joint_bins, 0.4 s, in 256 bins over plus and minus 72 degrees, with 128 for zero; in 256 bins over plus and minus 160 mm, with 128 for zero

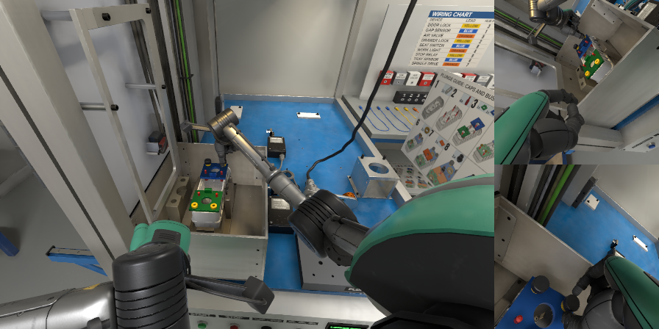R joints 43 22 -14 69 3 -77 42, 642 -361 982, 4 1 -100, 79 -61 2, 13, tips 16 27 124, 15 67 125, 7 44 68, -10 41 60, -22 40 55. L joints 81 15 -91 130 34 -103 69, 319 -63 1072, 26 25 -93, -83 55 -9, 0, tips 33 -78 95, 29 -110 121, 5 -40 64, -10 -37 59, -22 -38 54. Torso joints 365. Base. Head -36 36. Camera 83 -51 1437, 65 -47 -60, -58 -81 2

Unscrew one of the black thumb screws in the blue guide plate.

128 116 134 125 97 114 191 39 128 128 128 128 128 128 128 128 130 128 128 129 129 126 131 128 128 128 128 128 128 128 0 128 128 128 128 128 128 128 128 128 128 128 128 128 128 128 128 128 128 128 128 128
